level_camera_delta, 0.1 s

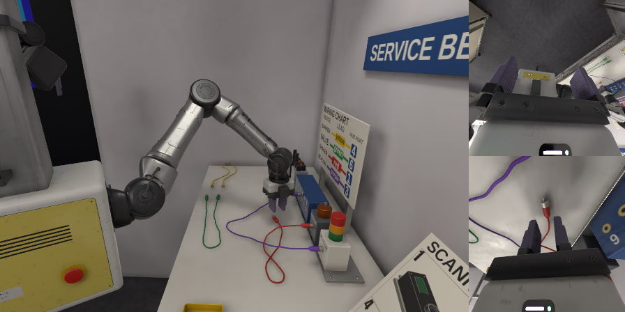R 152 475 788, 0 100 0, 96 0 30, 25. L -638 91 861, 0 100 0, 88 0 48, 94. Base. Camera 1401, 0 34 94, 100 0 0

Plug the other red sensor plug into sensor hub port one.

R500507499500500500500 L500500500 B500500500
